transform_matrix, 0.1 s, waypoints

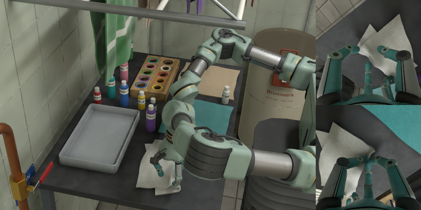R 487 -47 22, 0 -1 -100, -100 1 0, 1, tips 0 -11 144, 4 6 143, -6 3 142. L 481 122 48, 3 0 -100, 100 -1 3, 49, tips 0 33 147, 28 -16 147, -28 -16 147. Base. Camera 314 1123 1027, 18 -80 -57, -97 -23 3
right matrix: -0.006 -1.000 0.001 0.487 -1.000 0.006 -0.007 -0.047 0.007 -0.001 -1.000 0.022; gripper: 0.001; thumb: 0.000 -0.011 0.144; index: 0.004 0.006 0.143; middle: -0.006 0.003 0.142
left matrix: 0.005 0.999 0.035 0.481 1.000 -0.005 -0.001 0.122 -0.001 0.035 -0.999 0.048; gripper: 0.049; thumb: 0.000 0.033 0.147; index: 0.028 -0.016 0.147; middle: -0.028 -0.016 0.147
base: 0.000 0.000 0.000

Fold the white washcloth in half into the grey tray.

right matrix: -0.007 -1.000 0.002 0.487 -1.000 0.007 -0.009 -0.047 0.009 -0.002 -1.000 0.022; gripper: 0.023; thumb: 0.000 0.012 0.128; index: -0.020 -0.012 0.119; middle: 0.020 -0.011 0.120
left matrix: 0.005 1.000 0.011 0.485 1.000 -0.005 -0.003 0.121 -0.003 0.011 -1.000 0.048; thumb: 0.000 0.032 0.147; middle: -0.028 -0.017 0.147
